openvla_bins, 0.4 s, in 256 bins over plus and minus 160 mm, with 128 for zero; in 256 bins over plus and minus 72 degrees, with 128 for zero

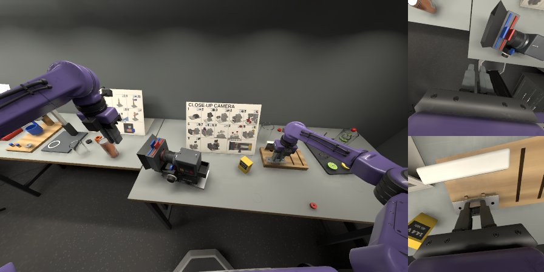R 402 122 750, -1 70 71, 100 7 -5, 22. L -317 10 485, 0 70 71, 99 9 -10, 12. Base. Camera 1537, 0 -70 -71

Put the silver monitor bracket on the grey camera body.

96 102 94 128 130 130 0 128 128 128 128 128 128 34 128 128 128
